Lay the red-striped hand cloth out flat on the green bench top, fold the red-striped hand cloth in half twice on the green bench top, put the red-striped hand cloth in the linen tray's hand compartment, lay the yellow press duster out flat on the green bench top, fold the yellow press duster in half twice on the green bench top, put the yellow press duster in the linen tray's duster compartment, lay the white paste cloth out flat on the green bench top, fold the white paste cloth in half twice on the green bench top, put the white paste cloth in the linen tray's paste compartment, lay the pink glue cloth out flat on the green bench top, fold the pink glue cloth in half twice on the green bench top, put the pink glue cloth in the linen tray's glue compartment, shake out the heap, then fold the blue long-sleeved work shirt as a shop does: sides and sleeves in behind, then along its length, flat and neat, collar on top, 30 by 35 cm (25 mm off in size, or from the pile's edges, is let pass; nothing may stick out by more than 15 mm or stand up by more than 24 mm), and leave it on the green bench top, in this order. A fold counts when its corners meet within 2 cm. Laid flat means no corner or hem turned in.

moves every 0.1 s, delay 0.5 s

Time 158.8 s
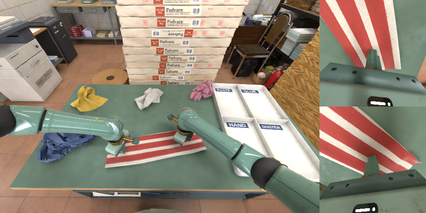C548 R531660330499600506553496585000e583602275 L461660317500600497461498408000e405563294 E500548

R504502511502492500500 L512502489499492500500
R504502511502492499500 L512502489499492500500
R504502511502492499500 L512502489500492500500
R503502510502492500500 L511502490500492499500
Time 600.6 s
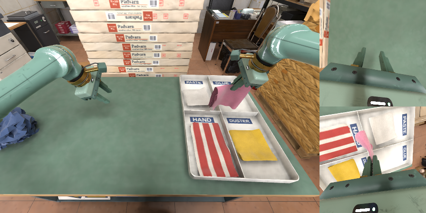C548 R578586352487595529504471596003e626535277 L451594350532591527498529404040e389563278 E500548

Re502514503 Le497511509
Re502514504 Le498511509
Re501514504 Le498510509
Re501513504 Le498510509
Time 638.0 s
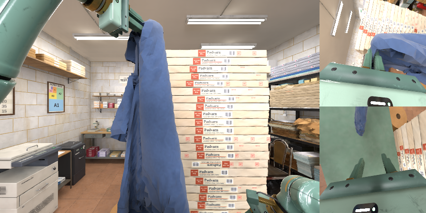C500 R566598345458582539501457590050e632569269 L494441346559504581497600497007e433509288 E500500

hold
L500531498497500500500
L500564499492500500500
L498580501489500500500
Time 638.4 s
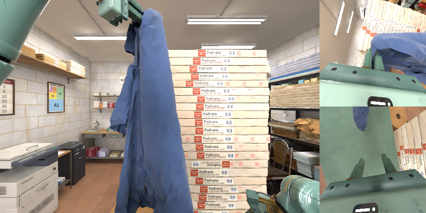C500 R566598345458582539501457590050e632569269 L494436346558504581497600497007e439503284 E500500

L499577500488501500500
L502550497492501500500
L502516497
L501472498503500500500
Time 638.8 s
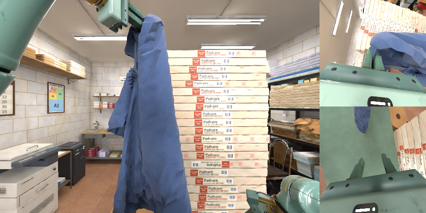C500 R566597346457581540501457590050e631569270 L494445346558506581497600495007e435507287 E500500

L499439499508500500500
L499422498511500500500
L499420498512500500500
L499444498509500500500
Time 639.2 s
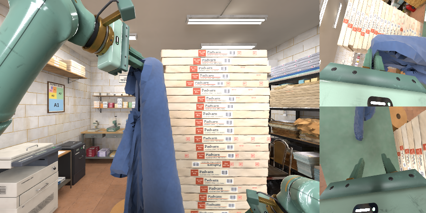C500 R566597345458582539501457590050e632569269 L495470346558516580498598482007e423524295 E500500

L499478498
L498521501498499498500
L497558503493499498500
L498578504490500500500e460548528
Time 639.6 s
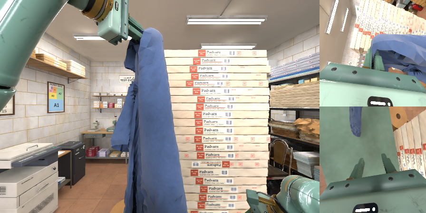C500 R566598345458582539501457590050e632569269 L494441346559506581497600495007e436507287 E500500

L500580502489500500500
L501555499491500500500
L501521498
L502477499502501501500
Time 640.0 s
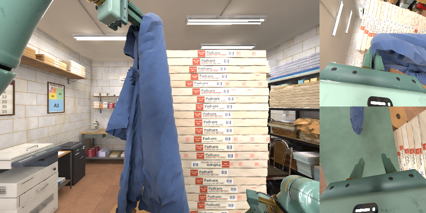C500 R566598345458582539501457590050e632569269 L494447346558507581498600493007e432511290 E500500

L502442499508501501500
L502423498511500500500
L502420498512500499500
L501442498510500499500
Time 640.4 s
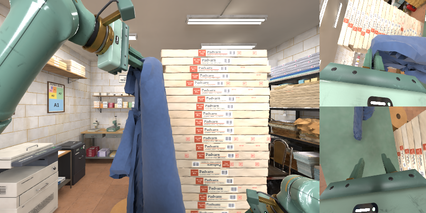C500 R566597345458582539501457590050e632569269 L494470347558516580498598482007e422524295 E500500

L500475498
L498516500499499499500
L497553501493499499500
L498574501490499499500
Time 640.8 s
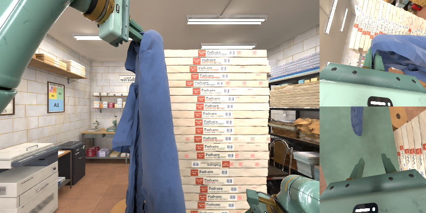C500 R566597345458582539501457590050e632569269 L495446347559508581497600492007e431512290 E500500

L499579500489500500500
L500559498491501500500
L500527498
L500485498501500501500
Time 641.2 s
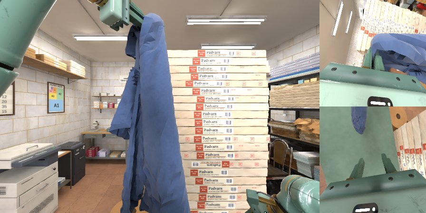C500 R566597345458582539501457590050e632569269 L495446346558507581497600493007e433510289 E500500

L499447499507500501500
L499424499511500500500
L498417498512500499500
L497437498510500499500
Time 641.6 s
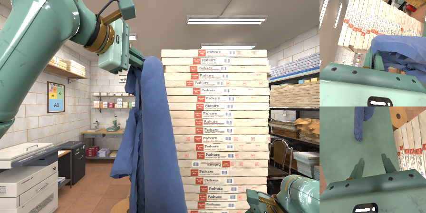C500 R566597345458582539501457590050e632569269 L495470347558515580498598482007e424524295 E500500

L498471498
L498512500500499499500
L498550500494499499500
L497573500491500500500e460546528
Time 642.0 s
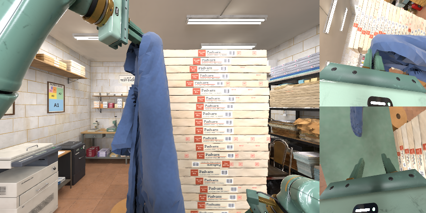C500 R566597345458582539501457590050e632569269 L494448347558508581497600492007e431514291 E500500

L498579499489500500500
L500564497490500500500
L501534497
L501495498500501500500
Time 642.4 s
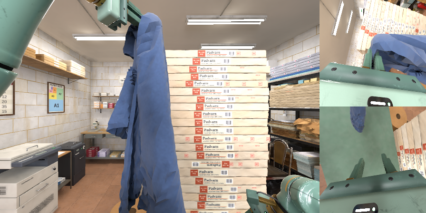C500 R566597345458581539501457590050e631569269 L494442346558505581497600495007e437506286 E500500

L501454499506501500500
L502428499510500500500
L502418498512500500500
L502430498510500500500
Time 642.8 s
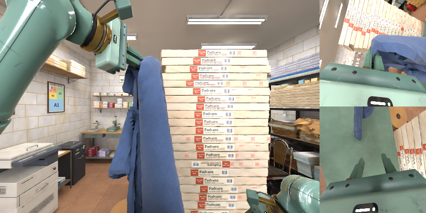C500 R566597345458582539501457590050e632569269 L493471346558516580498598482007e421525296 E500500

L500461498
L499487500503499499500
hold
hold
